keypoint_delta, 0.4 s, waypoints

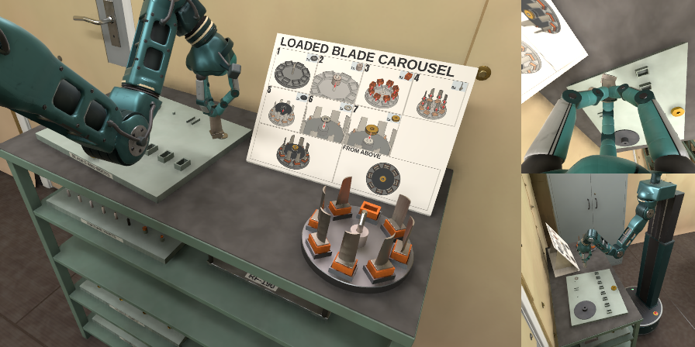R -83 382 744, 4 100 4, -100 4 -7, 1, tips 0 -6 150, 7 4 150, -11 6 153. Base. Camera 523, 2 59 80, 100 -4 0

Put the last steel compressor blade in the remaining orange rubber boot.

R608498452517499487485500511t498516489i477492484m533480470 B500500500
